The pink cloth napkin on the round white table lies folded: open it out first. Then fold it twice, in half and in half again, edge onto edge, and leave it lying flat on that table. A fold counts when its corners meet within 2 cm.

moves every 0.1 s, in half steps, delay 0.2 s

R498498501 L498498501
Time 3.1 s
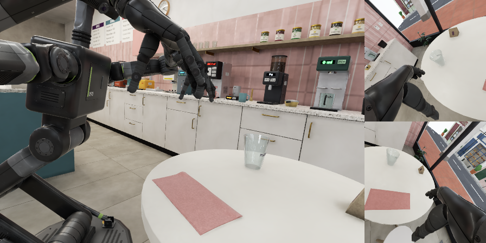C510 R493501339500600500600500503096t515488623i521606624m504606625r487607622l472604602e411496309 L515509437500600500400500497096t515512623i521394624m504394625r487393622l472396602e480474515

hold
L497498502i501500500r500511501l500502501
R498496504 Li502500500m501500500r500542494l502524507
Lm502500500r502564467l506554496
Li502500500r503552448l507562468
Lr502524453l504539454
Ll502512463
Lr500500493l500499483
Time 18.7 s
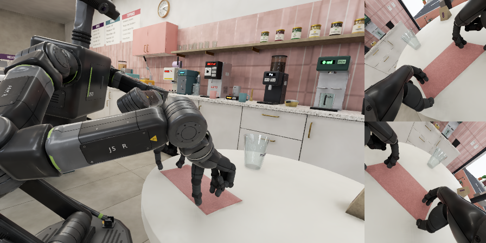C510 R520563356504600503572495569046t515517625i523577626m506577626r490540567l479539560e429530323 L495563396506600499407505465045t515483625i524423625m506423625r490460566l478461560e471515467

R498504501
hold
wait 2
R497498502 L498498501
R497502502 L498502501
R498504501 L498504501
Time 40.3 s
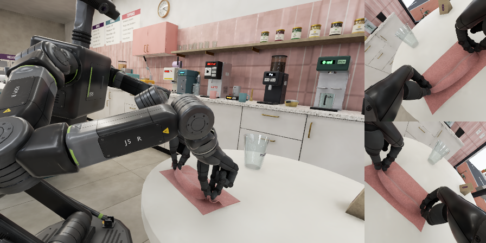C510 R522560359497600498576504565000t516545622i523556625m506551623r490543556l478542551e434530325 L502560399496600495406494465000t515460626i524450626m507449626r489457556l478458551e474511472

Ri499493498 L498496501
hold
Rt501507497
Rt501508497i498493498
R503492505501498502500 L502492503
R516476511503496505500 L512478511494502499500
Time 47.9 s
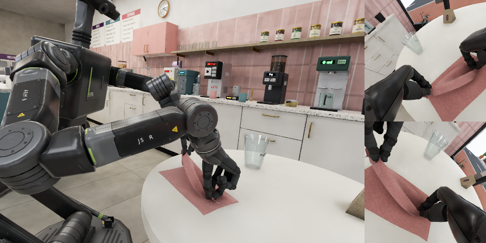C510 R524565364490599498585510552000t515540626i524548625m506552626r490540565l479540559e438533329 L509551403496599488406493468000t515460626i524450626m507449626r489457556l478458551e479503480

Rt501519493i497492497m499492496l501500497
R498498501r500500497
R499482503503492501500r500500497l501501498
R502464503504486500500l500500498
R509456504506484501500r500500497l500500498
R515456502504482502500r500501497l500500498
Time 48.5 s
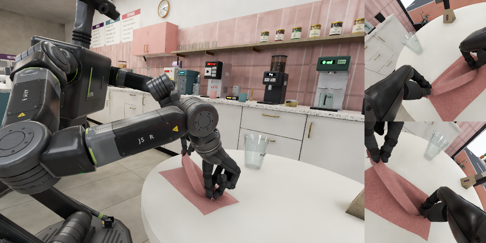C510 R524562364489599499582509556000t515543625i524546624m506552626r490540561l479540556e439532329 L509551403496599488406493468000t515460626i524450626m507449626r489457556l478458551e479503480

R521460503505484504500l500501498
R523466502505488504500r500501497l500501498
R513480501504492502500r500501498l500501498
hold
R498498501r500501499l500501499
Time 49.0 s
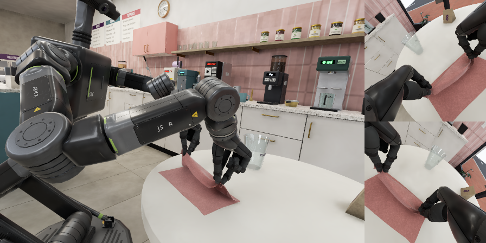C510 R529553365486599502573509567000t514543625i524546624m506552626r490541557l478541552e448528332 L509551403497599488406493468000t515460626i524450626m507449626r489457556l478458551e479503480

Rr500501499
hold
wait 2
R518484514497502502500 L515488512497498502500e505484508
R540472527496502505500 L531482523494494506500e509472518
R557474538495504508500 L545486533494492509500e508480524
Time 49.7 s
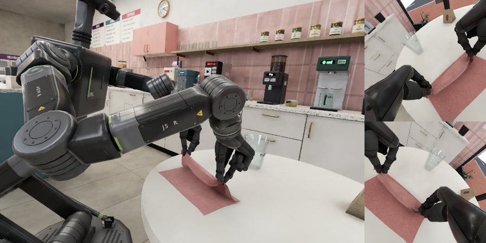C510 R531552365486599502574510567000t514543625i524546624m506552626r490543556l478542551e451527334 L510550403496599487406492467000t515460626i524450626m507449626r489457556l478458551e479502481

R562488539494504509500 L553494535492494510500e506494525
R559508538493504507500 L556510536493494511500
R557526538493506507500 L556528536495494510500
R550540535493506507500 L550542535496494509500
R545546531492504505500 L545544531497496507500
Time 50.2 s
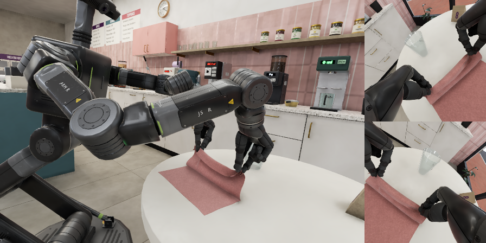C510 R546551374478598498575518564000t514543625i524546624m506552626r490543556l478542551e468521349 L523551411488598482409482462000t515460626i524450626m507449626r489457556l478458551e481501487

R534544524495504503500 L534544524498496504500
R521536515497502502500 L521536518497498502500
R509520506 L508520509
hold
hold
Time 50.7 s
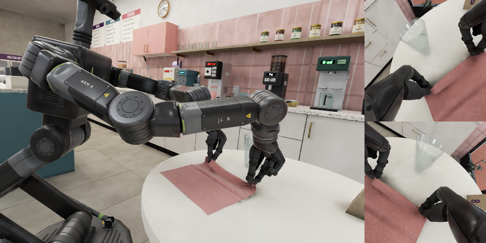C510 R555562380473596494575525561000t514543625i524546624m506552626r490543556l478542551e475518361 L532562418483596479412475460000t515460626i524450626m507449626r489457556l478458551e480507489

hold
R499498503502502496500 L499498503503500498500m499509495
R500498504503502493500t502507497i499501500m500498497r500499502l501499501 L500498504504500495500t501488496i499502499m499502497r500501502l500501501
R499496503503500493500t501491500i501513502m501510499r500498506l501499503 L502496503503498493500t501505499i500489501m500490499r501502505l501502506
R499496503504500495500t501482500i500522501m500516499l501498507 L502496503503498493500t500516499i500481501m499484500r501504507
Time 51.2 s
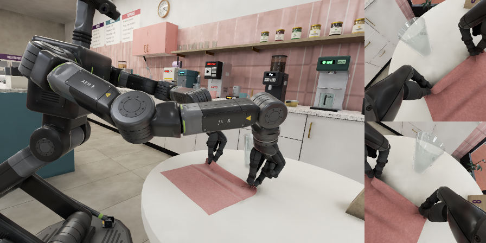C510 R556563380475597495577523560000t514543625i524546624m506552626r490543556l478542551e474519360 L533562418484597480411477460000t515460626i524450626m507449626r489457556l478458551e480507488

R505496504504500495500t500478500i500521500m500518500 L501496506503500493500t501520499i500484499m500481500r500502507l501502507
R509496506503500493500r500500502l500499504 L504498510503500493500t500515499i500486499m500488500
R510496508505500492500t500493500i499506500r500500502l500499502 L507498512505500492500r500499503
R509498506505500492500m500501500r500500502 L507496512505500492500t500501500i500497500r500500502
R509498504505500492500r500500502l500500501 L506496510505500492500
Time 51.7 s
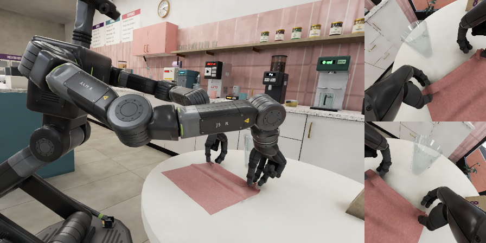C510 R558562381480598498578517561033t515523624i524570625m506571625r490541562l479540558e474520359 L534562419490598483410484459032t515477624i524431626m506429625r490460564l479461559e480506489

R509498504505500492500r500500502 L506498510505500492500
R510496505504500491500r500500502 L506498510505500492500
R509496506505500492500 L507496512505500492500e502492499
R509496506505500492500 L506496510503500493500e502492499
R510498505505500492500 L506496510503500493500e502496499
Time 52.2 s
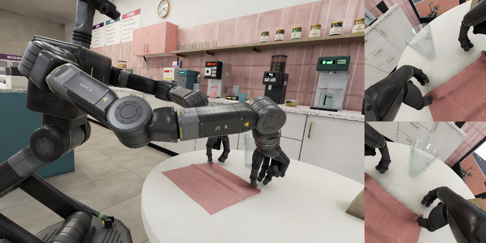C510 R562562383488599503578507562034t515522625i524571626m506571625r490540566l478539559e474521360 L537562422498599488409493458034t515477625i524429626m507429625r490460566l479461559e481505489

R510496505503500493500 L506500510505500492500
R509494506503500493500 L506496510505500492500
R506482506 L504484507
R503470505501500497500 L504470507
R503452505 L504454507
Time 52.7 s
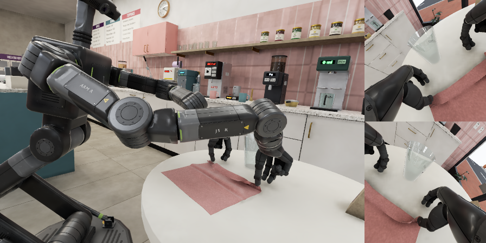C510 R565561384493600506579501562034t515522625i524571626m506571625r490540566l478539559e474521361 L540561424504600491409500458033t515477625i524429626m507429625r490460566l479461559e481504490

R503448505 L503448505
R500462504 L502462503
hold
hold
hold
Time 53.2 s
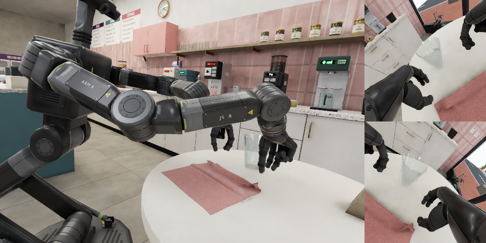C510 R566552385494600506579501562034t515522625i524571626m506571625r490540566l478539559e476517361 L541552425504600491409500458033t515477625i524429626m507429625r490460566l479461559e482500491

R482498495502500499500t500499500i500502500m500502500 L485500488498502497500t500502500i500498500m500498500
R464500487506498499500 L471504473497502495500
R454508484506498499500 L464510466499500494500m500499500
R457516484506500499500t500499500 L467518466497500492500e496510479
R470530490504500500500 L476532477
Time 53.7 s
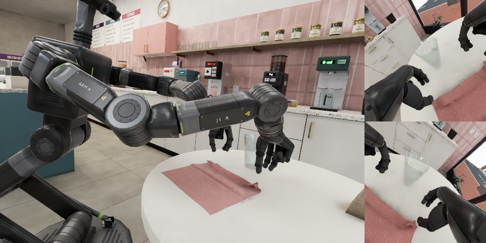C510 R560553382495599509578498562037t515521625i524573626m506573625r490540566l478539559e470523355 L537554420507599490409502459037t515479625i524428626m507427625r490460566l479461559e481501489

R485540495 L487542494e492534491
R493538500 L493540500e491542494
R496530500 L496530500e492532495
R497516502 L497516499
hold
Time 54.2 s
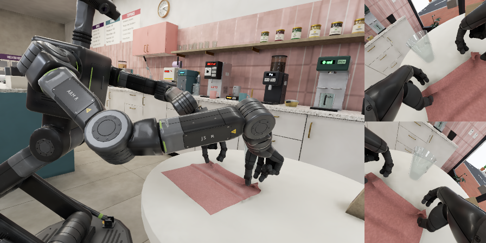C510 R556563380495599511578497562037t515521625i524573626m506573625r490540566l478539559e465529352 L533564417509599489409503459037t515479625i524427626m507427625r490460566l479461559e480509487

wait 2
R498498501
hold
R498496501 L498496504
hold
L499496503
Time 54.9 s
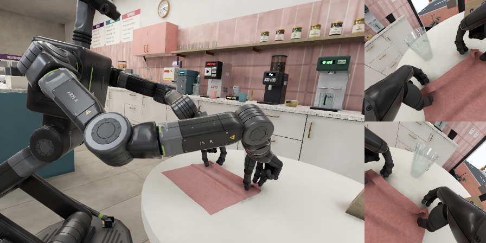C510 R556564380495599512578497562037t515521625i524573626m506573625r490540566l478539559e465530352 L533564417509599489409504459037t515479625i524427626m507427625r490460566l479461559e479509487

hold
hold
Rt500504500i500496500m500498500 Lt500496500i500503500m500503500
R499496503t500506500i500494500m500495500 L499498503498500501500t500494500i500506500m500505500
Ri500494500 L502498503t500494500m500505500
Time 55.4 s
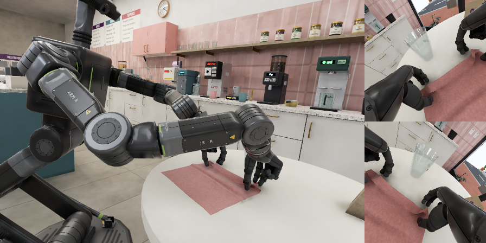C510 R556564380495599511578497562034t515523625i524571626m506572625r490540566l478539559e465530352 L533564417509599489409503459034t515478625i524429626m507429625r490460566l479461559e479509487

R500498504499500503500t500505500i500494500m500495500 Lt500495500i500506500m500505500
Rt500505500i500494500m500495500 L499498503t500495500i500506500m500505500
R499496503i500494500m500495500 L500498504t500495500i500506500m500505500
R499498503t500504500i500494500m500495500 L502498503498500501500t500495500i500506500m500505500
Rt500505500i500494500m500495500 Lt500495500i500506500m500505500
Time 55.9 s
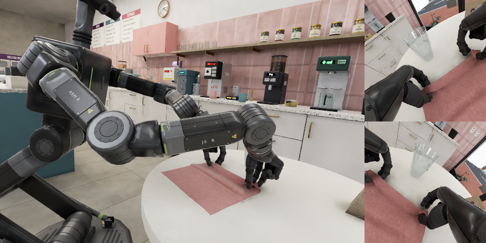C510 R557564381494599511578498562018t515530625i524562626m506564625r490540566l478539559e466529353 L534564417508599488409503459017t515469625i524438626m507437625r490460566l479461559e479509487

R501498502498500501500t500505500i500494500m500495500 L500498504t500495500i500506500m500505500
R501496502t500505500i500493500m500495500 L502498503t500495500i500506500m500505500
Rt500505500i500493499m500495500 L502496503498500501500t500495500i500506500m500505500
R499496503t500505500i500493499m500495500 Lt500495500i499507500m500505500
Rt500505500i500494499m500495500 L499498503t499494500i499507499m500506500
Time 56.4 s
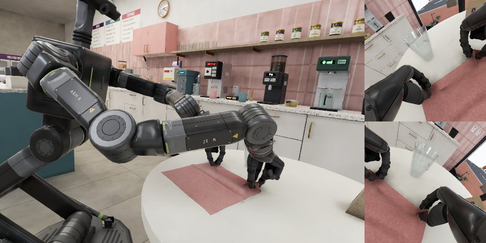C510 R557564381493599511578499562002t515537625i524552626m506557625r490540566l478539559e467528354 L535564418507599487409501459002t516462625i524447626m507444626r490460566l479461559e479509488

R499496503498500501500t500506500m500495500 L502498503501500502500t499494500m500506500
R501498502t500507500i499496499m500495500 Lt500493500m500506500
R501498502t500508499m500495500 L501498502498500501500t500493499i500501500m500504499
R499498503t501506499m500494499 Lt501491497i499503499m499504498r500500499
Rt501510497i498495498m500495497 Lt501485495i498507497m499508496r500500497l500499498
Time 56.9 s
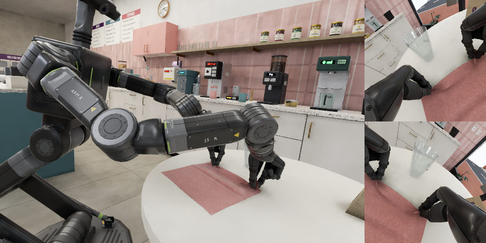C510 R558564381493599510578500562000t514540626i525550626m506552627r490540566l478539559e468528354 L536564418506599487409500459000t515459626i524451625m507449627r490460566l479461559e480509487

Rt501515495i498493497m499493496r500500497l500500498 Lt501488496i498506498m499507497l501500497
Rt502520493i497491496m499491495l501500497 L498498504r500500497l501499497
Li498505498r500500497l501499498
Ri497492497r500500497l501501497 Lr500500497l500500498
Rt502518494 Lt501489497i498506498r500500497l500500498
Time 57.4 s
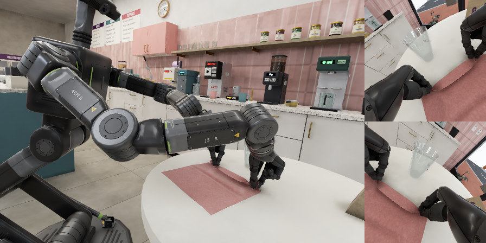C510 R558564381493599510578500562000t514541626i525548625m506552626r490540563l479539557e468528355 L536564418506599487409500459000t515457625i524451625m506452626r490460562l479460556e480509488

Rr500500497l500500498 L498498501t501488496r500500497l500500498
Rr500500497l500500498 Ll500499498
Rl500500498 Lm499506497r500499498l500499498
Rr500501497l500501498 Lt501487496l500499498
Rl500501498
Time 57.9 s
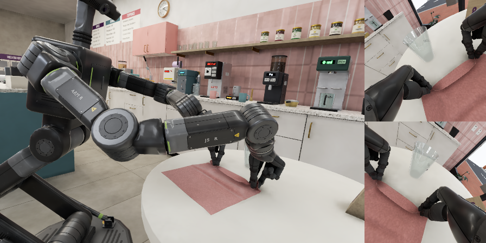C510 R558564381493599510578500562000t514541626i525548625m506552627r491540559l479540553e468528355 L536564418506599487409500459000t515457625i524452625m506452626r490460558l478459552e480509488

Li498506498r500499499l500499499
Rr499501499l500501499
Rl500501499 Lt501486495
Rr499501499 Lr499499499
Rr500501499 Lm500506497
Lr500499499
Lr500499499
Rr500501500 Lt501486495
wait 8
R502486503 L500488504
R508478505 L505480508
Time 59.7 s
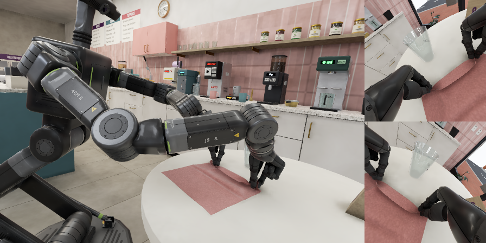C510 R558564381493599510578500562000t514541626i525548625m506552627r490543556l478542551e468528355 L536564418506599487409500459000t516456625i525451625m507452626r490457556l478458551e480509488

R514480508 L511480514i497507497
R515492509 L513490518t501485495m499507496
R515502509 L512502516t501484494i497508497m499508496
R513506506 L510508512
R508504505 L505504508t499501499i498499500m499498499r500501502l501501502
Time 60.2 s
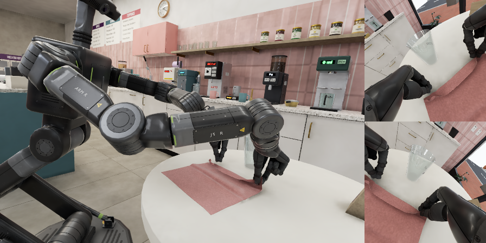C510 R562562383492599510578500562000t514541626i525548625m506552627r490543556l478542551e472524358 L539562421506599487409500459000t516455625i526451625m507452626r490457556l478458551e480508490

Lr500502505l501502504
Lr500502507l501502506
Lt500498499r500501506l500501505
Lt501496499i500499500m500501500
Li501499500m500501500
